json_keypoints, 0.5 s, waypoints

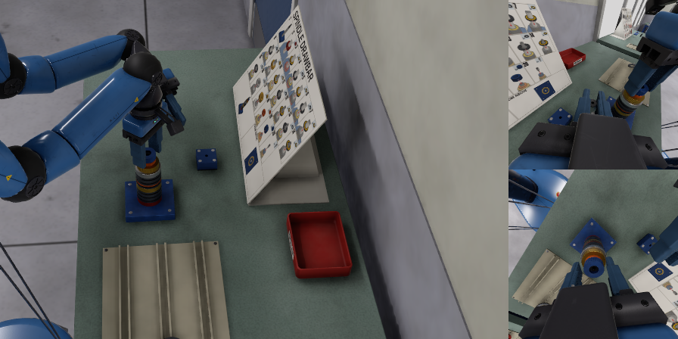R 450 159 1021, 0 0 -100, 61 79 0, 47. L 518 259 1019, 43 -83 -34, -89 -46 0, 14. Base. Camera 451 -1014 2175, 14 69 -71, 99 -13 6
{"right": {"points": [449.9, 159.1, 1140.9, 429.7, 133.0, 1020.8, 470.3, 185.9, 1021.0]}, "left": {"points": [465.7, 359.3, 1059.8, 502.4, 251.2, 1019.1, 533.0, 267.1, 1019.1]}, "base": [0.0, 0.0, 0.000]}

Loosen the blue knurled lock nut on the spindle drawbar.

{"right": {"points": [450.1, 159.7, 1141.7, 417.1, 164.0, 1021.6, 483.2, 155.8, 1021.7]}, "left": {"points": [466.3, 359.8, 1060.3, 508.9, 255.0, 1018.9, 527.0, 264.4, 1018.9]}, "base": [0.0, 0.1, 0.000]}
